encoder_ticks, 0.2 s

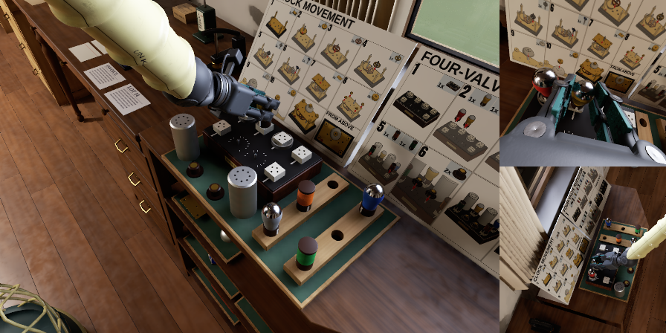R joints 131 11 23 104 31 27 131, 911 -89 135, 78 12 -62, 16 -99 1, 35. Torso joints 580. Camera 554 -599 596, 37 58 -73, 84 -54 -1
3536,2178,2304,3233,2399,2353,3539,35,580

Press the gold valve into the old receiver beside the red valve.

3542,2170,2296,3230,2417,2334,3533,0,580
